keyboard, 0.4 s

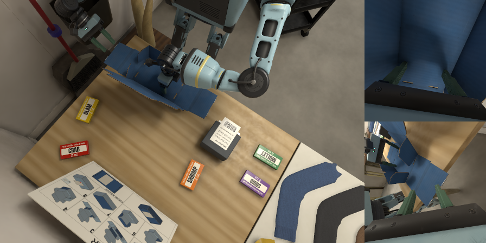R -289 908 613, 63 68 -38, -78 55 -30, 49. L -14 951 456, 0 100 0, 49 0 87, 88. Base. Camera 1766, 4 96 28, 100 -4 0

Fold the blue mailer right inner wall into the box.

R> a22 f16 w13 i11 e11 l6
